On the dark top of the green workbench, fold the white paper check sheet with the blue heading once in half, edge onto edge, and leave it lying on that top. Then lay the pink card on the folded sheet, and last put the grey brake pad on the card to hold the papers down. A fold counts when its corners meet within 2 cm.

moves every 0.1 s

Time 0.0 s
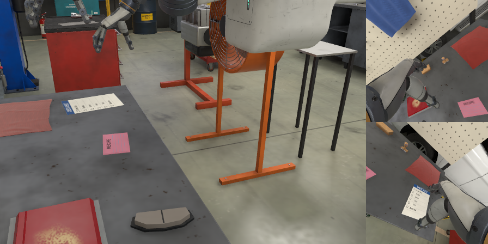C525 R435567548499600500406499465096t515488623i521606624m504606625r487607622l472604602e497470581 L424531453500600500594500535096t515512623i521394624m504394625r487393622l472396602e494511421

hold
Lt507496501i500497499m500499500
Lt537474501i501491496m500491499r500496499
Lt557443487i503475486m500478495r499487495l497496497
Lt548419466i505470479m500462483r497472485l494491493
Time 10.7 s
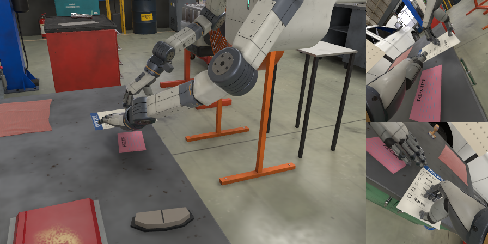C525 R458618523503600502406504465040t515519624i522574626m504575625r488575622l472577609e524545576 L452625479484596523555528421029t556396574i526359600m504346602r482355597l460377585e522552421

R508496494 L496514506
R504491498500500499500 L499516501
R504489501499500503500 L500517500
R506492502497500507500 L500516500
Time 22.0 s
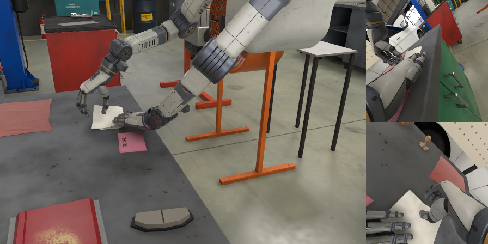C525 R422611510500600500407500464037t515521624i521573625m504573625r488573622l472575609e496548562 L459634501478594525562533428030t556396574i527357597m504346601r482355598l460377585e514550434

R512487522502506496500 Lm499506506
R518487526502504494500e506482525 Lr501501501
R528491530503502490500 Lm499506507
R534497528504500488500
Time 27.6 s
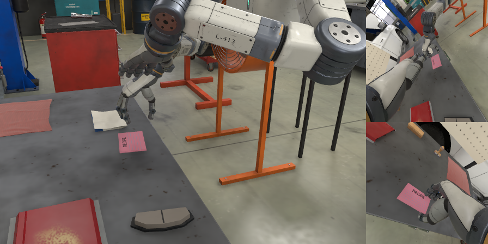C525 R463604476505600501403505478052t515513624i521580626m504581625r487581622l473584609e508560547 L483564413497600504540505409030t556396574i527357597m505346602r483356598l460377585e555533381

R506517484500501500500 L502477455498511499500
R503510492 L502477456498511499500
R501503497 L503477457497511498500
L503478457497511498500e482481494
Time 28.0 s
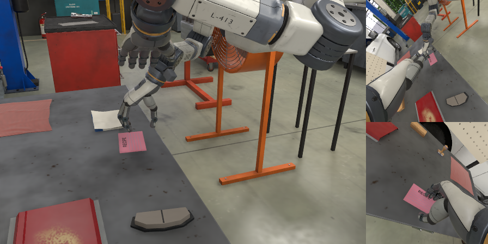C525 R464608473505600502402505479052t515513624i521580626m504581625r487581622l473584609e509562543 L484553394499600502524502403030t556396574i527357597m505346602r483356598l460377585e549526379

R500500500e497499503 L502480460498510498500e484476493
L501487475498506499500e490483496
L500496491e497492498
Le500499500
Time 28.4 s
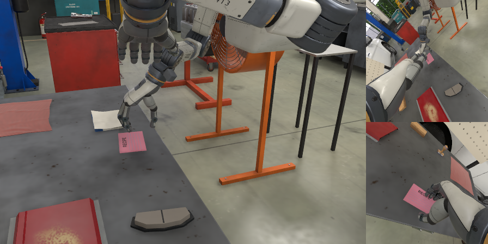C525 R464608473505600502402505479052t515513624i521580626m504581625r487581622l473584609e508562543 L485548385500600500516500401030t556396574i527357597m505346602r483356598l460377585e545519377

hold
hold
hold
hold
R500514500
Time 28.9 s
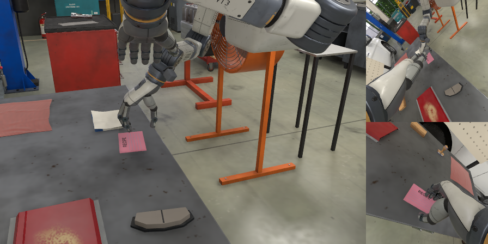C525 R464608473505600501402505479052t515513624i521580626m504581625r487581622l473584609e508562543 L485548385500600500517500401030t556396574i527357597m505346602r483356598l460377585e545519377

R500527500
R500524500 L500500500
R500514500
R500507501
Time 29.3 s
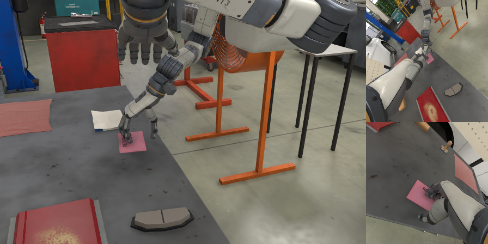C525 R464617473505600501402505479052t515513624i521579625m504581625r487581622l473584609e510562542 L485548385500600500517500401030t556396574i527357597m505346602r483356598l460377585e545519377

Ri500501500
R501502501500500500500
Ri500502500
R502502501
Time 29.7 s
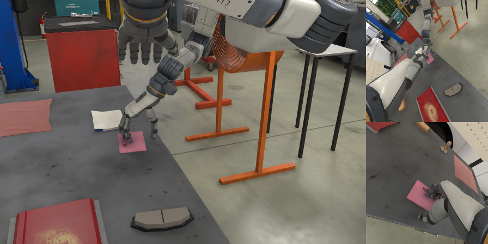C525 R464617473504600501402504479052t515513624i521580625m504581625r487581622l473584609e510562543 L485548385500600500517500401030t556396574i527357597m505346602r483356598l460377585e545519377

R510502504
R519502507i500502500
R523502509
R523502509i500499500
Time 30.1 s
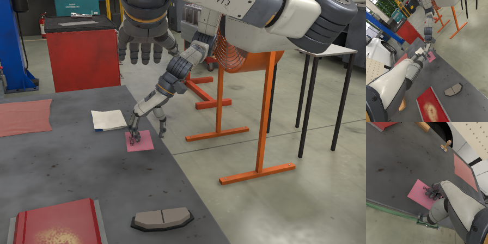C525 R471617476504600500402504479054t515513624i521583625m504581625r487581622l473584609e514562546 L485548385500600500517500401030t556396574i527357597m505346602r483356598l460377585e545519377

R524501509i500498500
R524501509i499497500
R524501509e510498512
R522501508i500497500
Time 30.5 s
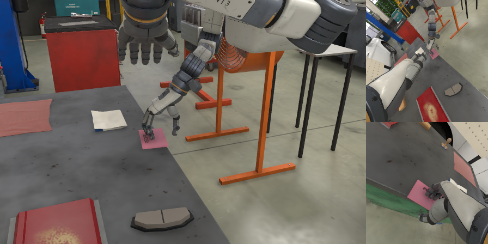C525 R481617479504600501402504479053t515513624i520581625m504581625r487581622l473584609e520562550 L485549385500600500517500401030t556396574i527357597m505346602r483356598l460377585e545519377

R514501506
hold
hold
hold
hold
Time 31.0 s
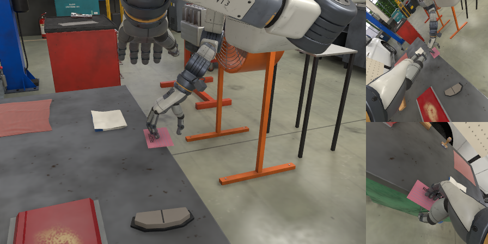C525 R484617480504600501402504479053t515513624i521580625m504581625r487581622l473584609e521561552 L485548385500600500517500401030t556396574i527357597m505346602r483356598l460377585e545519377

R501499501499500503500
R502498501498500508500
R503500501498500513500i500501500
R504503501497500516500t500501500i500499500r500498500l500498500
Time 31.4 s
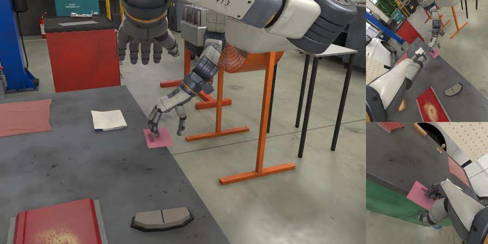C525 R484617481490599498403490479053t515513624i521580625m504581625r487581622l473584609e524561554 L485548385500600500517500401030t556396574i527357597m505346602r483356598l460377585e545519377

R503505500496500517500t500505500i500497500m500499500
R502505500496500517500i500496500m500496500r500495500l500496500
R501505500497500517500m500495500l500496500
R500505500497500518500m500499500r500495500l500494500
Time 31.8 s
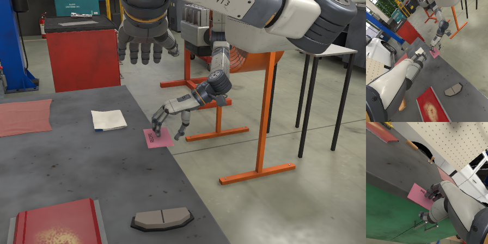C525 R484619480465593493409464480044t515518624i521576625m504577625r487576622l473579609e530561554 L485548385500600500517500401030t556396574i527357597m505346602r483356598l460377585e545519377

R500504500496500518500t500506499i500496500m500499500
R499504500496500517500t500504500i500495500m500495500r500495500l500495500
R499504500496500517500t500503500i500495500m500495500
R499503500496500516500t500503500i500495500m500495500r500494500l500495500
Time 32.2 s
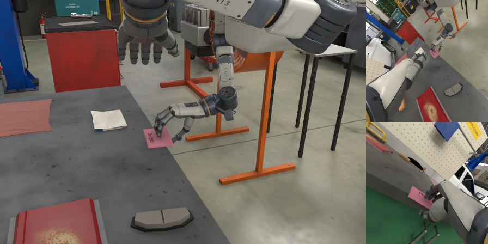C525 R483620480442580487422440483035t516522624i521571625m504573625r487571622l473573609e532562550 L485548385500600500517500401030t556396574i527357597m505346602r483356598l460377585e545519377

R499501499498500510500i500495500m500495500l500496500
R497498499t499509500i500495500m500494500r500494500l500495500
R496497499t499503500i500495500r500495500l500495500
R496497500500500500500t500507500i500495500m500495500r500494500l500495500
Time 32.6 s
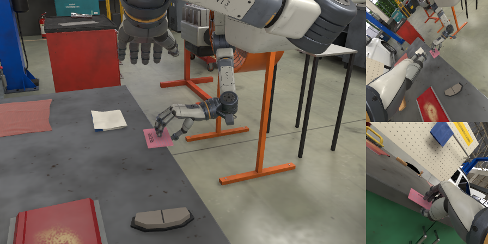C525 R482620480437577486425436484023t515528624i521564625m504567625r487564622l472566609e532563548 L485548385500600500517500401030t556396574i527357597m505346602r483356598l460377585e545519377

R497496499t500503500i500495500m500496500r500495500l500495500
R497495499t500503500i500495500m500495500r500494500l500495500
R497494500t500503500i500495500m500495500l500495500
R498494500t500504500i500495500m500495500r500494500l500495500
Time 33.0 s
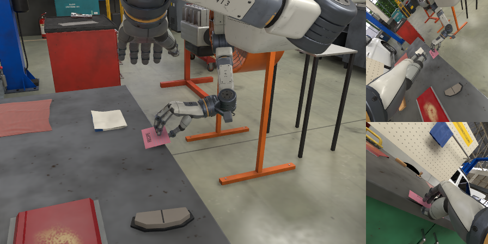C525 R480617480437577486425436483012t515532624i521558626m504560625r487557622l472560609e531562549 L485548385500600500517500401030t556396574i527357597m505346602r483356598l460377585e545519377

R498493500t500504500i500495500m500495500r500494500l500495500e496499503
R498492500t500504500i500494500m500495500r500494499l500494500
R499492500t500504500i500494500m500495500
R499493500t500499500i500497499m500495500
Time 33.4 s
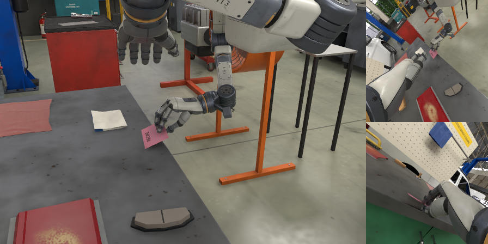C525 R480614479437577486425436484003t515535625i521553626m504554625r487551621l472554609e530562551 L485548385500600500517500401030t556396574i527357597m505346602r483356598l460377585e545519377

R495488499t500502500i500497499m499500500r500496500l500496500
R490481498t500507498i500496498m500500499
R482472496t501511497
R477467495t501512497m500498500l501498500
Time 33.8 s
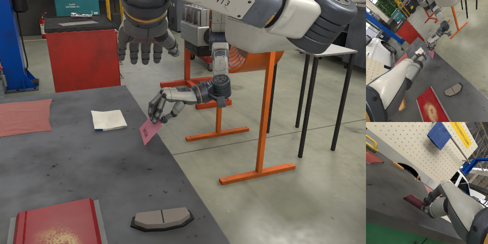C525 R474604478437577486425436484000t515536625i521549625m504553624r487549622l472550609e529561553 L485548385500600500517500401030t556396574i527357597m505346602r483356598l460377585e545519377

R485478497t501510497i500499500m500498500
R495493499r501498499
Ri500497499
R500500500
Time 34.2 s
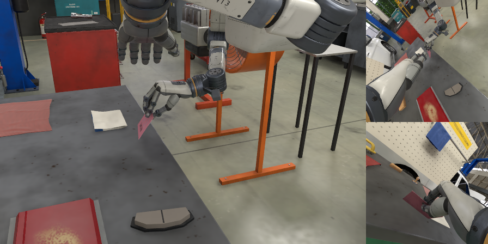C525 R471600478437577486425436483000t516538624i522552626m504552625r488549622l473549610e527560554 L485548385500600500517500401030t556396574i527357597m505346602r483356598l460377585e545519377

R498499501i499494498
R488497509499500502500
R477494519499499505500
R468496527498497506500
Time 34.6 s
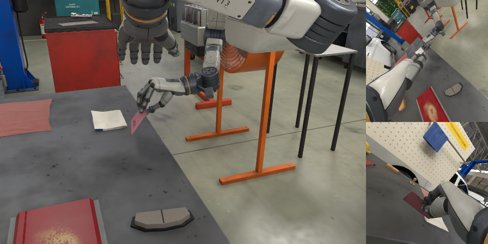C525 R464598483434573484428432483000t516538624i521551626m504552625r488548622l473549610e524559558 L485548385500600500517500401030t556396574i527357597m505346602r483356598l460377585e545519377

R462499531498497507500
R461501532498498507500e476484520
R460501533498497508500
R460501533498497508500
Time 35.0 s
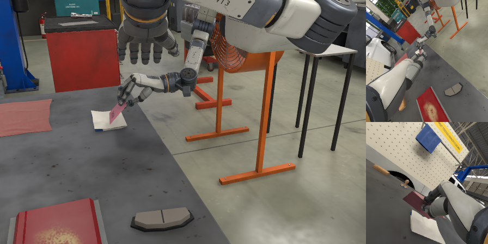C525 R447599497427565479437424482000t516538624i521551626m504552625r488548622l473549610e514552567 L485548385500600500517500401030t556396574i527357597m505346602r483356598l460377585e545519377

R462501531498498507500
R467502527499498506500
R474504521499498504500
R481507516499499503500
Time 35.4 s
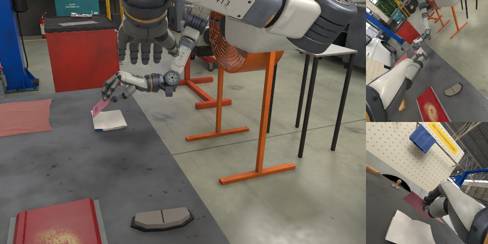C525 R433600508423559475444419482000t516538624i521551626m504552625r488548622l473549610e508548569 L485548385500600500517500401030t556396574i527357597m505346602r483356598l460377585e545519377

R488511510499500502500
R494519505500500502500
R499525502
R502522500500500499500
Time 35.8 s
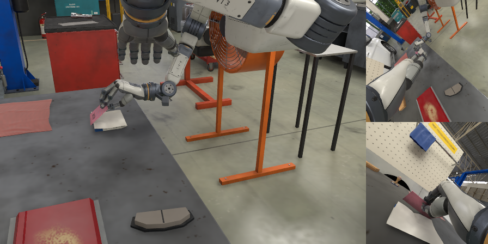C525 R430608510422557475446418482000t516538624i521551626m504552625r488548622l473549610e507551564 L485548385500600500517500401030t556396574i527357597m505346602r483356598l460377585e545519377

R504515501501500497500t499507498r500498499
R504509502502500495500
R504505502503500492500
R503501501503501489500
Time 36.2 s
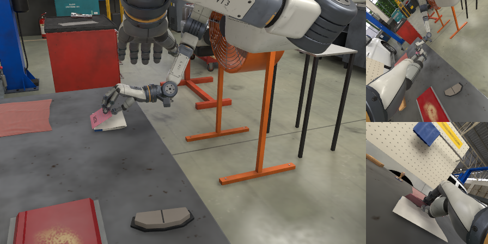C525 R432612511427565477438424480000t515536624i521550626m504551625r487548622l473549610e507551565 L485548385500600500517500401030t556396574i527357597m505346602r483356598l460377585e545519377

R504501501504500487500t500506498i500497499
R503501501504500487500t500502500i500499500r500499500
R501502501504500487500t500499500i500501500m500501500r500501500l500501500
R500502500504500487500t500498500i500505501m500504500r500503500l500504500
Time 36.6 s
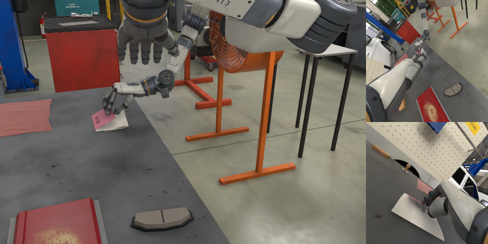C525 R434613511442579481425439476003t515534625i521551626m504552625r487549622l473549609e507547570 L485548385500600500517500401030t556396574i527357597m505346602r483356598l460377585e545519377

R500501500504500488500t500501499i500501500m500501500r500501500l500501500
R499500500504500488500t500500499i500502500m500502500r500502500l500502500
R499501500504500488500t500496499i500506499m500506500r499510501l500506500
R500501500504500487500t500492500i500515500m500510501r500513500l500516501
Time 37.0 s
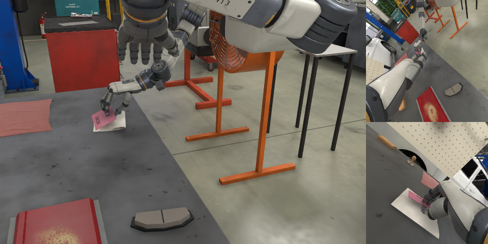C525 R434614511457589487415455473011t515531624i521557625m504557624r487556622l473555610e504544572 L485548385500600500517500401030t556396574i527357597m505346602r483356598l460377585e545519377

R500500500504500487500t500494500i500512499m500507501r501511499l500509500
R501500500504500487500i500508499m500507500r501508499l501506499
R501500500504500486500t500498500i500504500m500506500r500507500l500506499
R501500500505500485500m500505500l500508500
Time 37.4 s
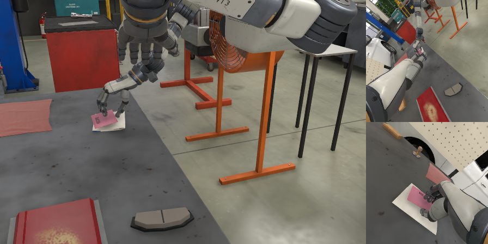C525 R435614511476597493408475470027t515526624i521568625m504567625r487568622l473567609e498539574 L485548385500600500517500401030t556396574i527357597m505346602r483356598l460377585e545519377

R500501501505500483500t500497500i500503500m500505500r500504500l499508500
R500501501505500482500i500502500r500503500l500505500
R500499500505500484500t500495500i500504500m500505500r500504500l500505500
R503491500504500489500e485486499
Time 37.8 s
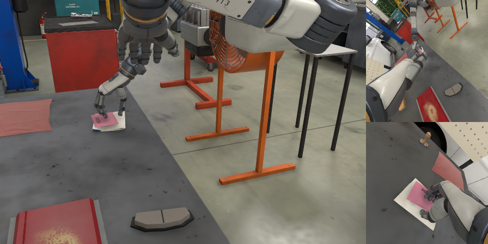C525 R436614512500600500405500469035t515522624i521572625m504572625r487572622l473574609e490534572 L485548385500600500517500401030t556396574i527357597m505346602r483356598l460377585e545519377

R505483501502500494500r500502500
R504487501t500499500
hold
hold
hold
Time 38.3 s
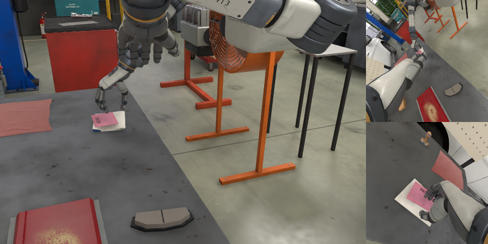C525 R437609512503600501405503469038t515520624i521573625m504574625r487574622l473575609e488530573 L485548385500600500517500401030t556396574i527357597m505346602r483356598l460377585e545519377

R500500500
hold
Lt510507504i499505505m500503503
Lt522531520i498513513m500512511r501505506l501501502
Lt514561537i496527521m499526518r502515513l503503505
Lt480584544i496527519m499537518r504523517l507509511
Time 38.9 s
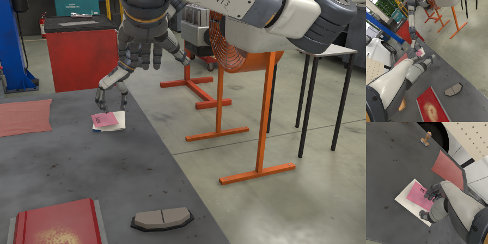C525 R437609512503600501405503469038t515520624i521573625m504574625r487574622l473575609e488530573 L485548385500600500517500401046t576426595i524371611m504360614r484362605l461378587e545519377

Lt441583529i497518511m500528510r504528516l510516514
Lt446556511m500519505r503520510l507511510
Lt470526499i499507503m500509502r501513505
Lt489510497l501503503
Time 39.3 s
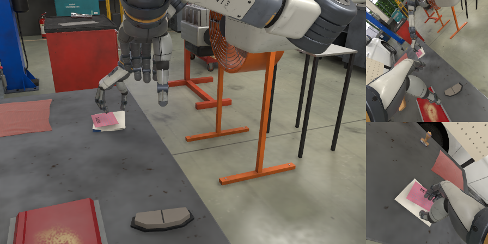C525 R437609512503600501405503469038t515520624i521573625m504574625r487574622l473575609e488530573 L485548385500600500517500401096t519508625i521390623m504392625r488390621l470393600e545519377

R500498500 Lt496503499i500506502m500504500r500505501l502504503
R499488504 L500501500500500499500
R498478508 L501502500t499498501i500503501m500503500r500504500l501503502e501497499
R498472512 L501502500500500499500r500502500e502497499
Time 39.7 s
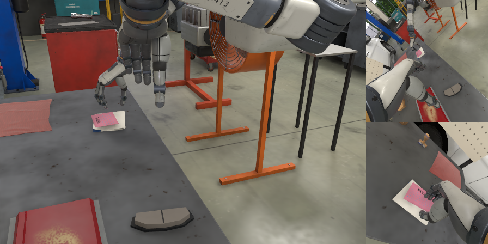C525 R437604514503600501405503469038t515520624i521573625m504574625r487574622l473575609e488526576 L485549385501600500517500401096t515511624i521396625m504396625r488396622l472397603e545518377

R499470514l500501500 L501502500t500496501i500503501m500503500r500503500l500502501
R499464520500501500500 L500502500501500499500t500493502i500506501
R498460525t500499500i500501500m500501500r500501500l500501500 L500502500t500497500i500504500m500504500r500503500l500502501
R498457530500503500500 L500502501500500499500t500490502i500504501
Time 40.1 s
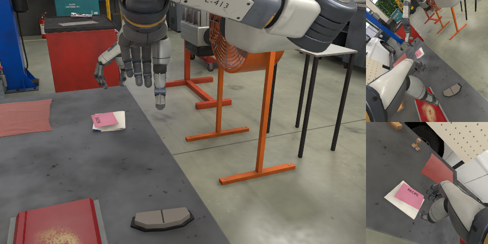C525 R436589522503600501405503470039t515520624i521573625m504574625r487574622l472576609e492513583 L485550385502600501517500401089t515504625i521402626m504399625r488399622l472400604e545518377

R498459531500504500500i500502500m500501500r500502500l500501500 L501503501t500499499i500501499m500504500r500504500l500500501
R498460533500505500500t500499500l500501500 L501503500500500499500t500492501i500505500m500503500r500503500l500502501
R498462534500506500500t500498500i500502500m500502500r500502500l500502500 L501502500500500499500t499502499i500501499m500503500r500504500l500502501
R498463536500506500500 L501502500500500499500t500496500i500502500m500503500r500502500l500503501
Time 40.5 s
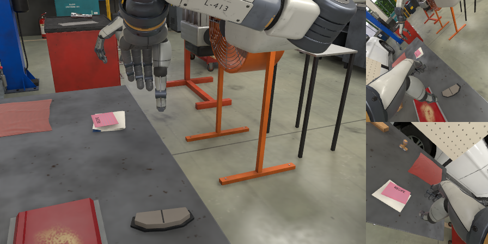C525 R435571537502600501402502478042t515519624i521575625m504575625r487576622l472578609e501497590 L486551385504600501517500401079t515499626i521406626m504404625r488403622l472403606e545519377

R498463537500506500500t500498500i500502500m500502500r500502500l500502500 L501502500500500499500t500485500i500507501m500506500r500503500l500502501
R498464538500507500500 L501503500500500499500t500501500i500502500m500501500
R498465538500507501500t501498500i500502500m500502500r500502500l500502500e526477502 L501503500500500499500t500491500i500508500m500504500r500504500l500501500
R498465538500507501500e525488502 L500502500500500499500t500506498i500499499m500501500
